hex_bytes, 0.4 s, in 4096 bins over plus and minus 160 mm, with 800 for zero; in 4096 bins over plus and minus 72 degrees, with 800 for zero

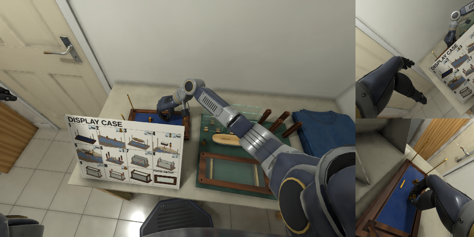R -59 642 431, -5 100 0, -100 -5 7, 4, tips 14 36 124, 24 55 126, 6 55 126, -10 41 59, -21 40 53. L -453 317 214, 8 98 19, -36 21 -91, 96, tips 15 12 123, 21 -106 124, 4 -106 125, -13 -107 122, -28 -104 102. Base. Head -9 56. Camera 1509, 0 83 55, 100 0 0

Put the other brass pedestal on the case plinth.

7F47F98BC800800800FFF800800800800800800800800800800800800800800800800800800800800800000800800800800800800800800800800800800800800800800800800800800
